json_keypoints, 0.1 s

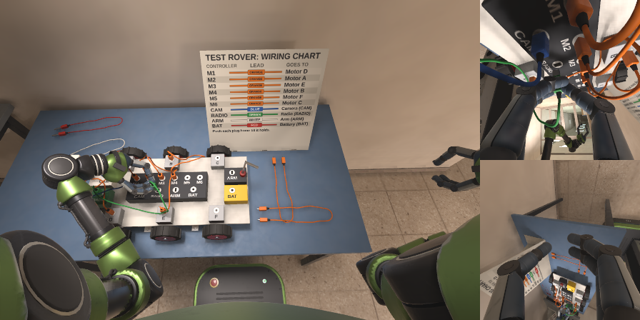R 375 -557 1086, 41 19 -89, -91 -5 -42, 24, tips 0 -22 145, 12 20 147, -12 20 146. L 414 280 962, -12 -61 -78, 91 -38 16, 0, tips 0 10 144, 12 4 142, -12 -16 146. Base. Head -1 60. Camera 99 -3 1647, 50 -1 -87, -3 -100 0
{"right": {"points": [326.3, -579.8, 1193.1, 395.3, -556.3, 1095.3, 355.1, -558.3, 1076.5], "thumb": [0.0, -21.6, 145.3], "index": [11.5, 19.8, 146.8], "middle": [-11.5, 20.2, 146.3]}, "left": {"points": [428.0, 353.1, 1056.3, 423.0, 276.2, 963.8, 404.7, 283.7, 960.7], "thumb": [0.0, 10.1, 143.7], "index": [11.5, 3.9, 142.0], "middle": [-11.5, -15.6, 146.5]}, "base": [0.0, 0.0, 0.000], "head": [-0.026, 1.047]}

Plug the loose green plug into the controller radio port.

{"right": {"points": [326.2, -579.9, 1193.0, 395.2, -556.4, 1095.1, 355.2, -558.4, 1076.4], "thumb": [0.0, -21.4, 145.2], "index": [11.5, 19.7, 146.9], "middle": [-11.5, 20.3, 146.3]}, "left": {"points": [428.7, 353.7, 1053.7, 423.2, 276.6, 961.4, 404.6, 284.3, 958.3], "thumb": [0.0, 6.2, 142.9], "index": [11.5, 2.0, 142.6], "middle": [-11.5, 0.0, 139.5]}}
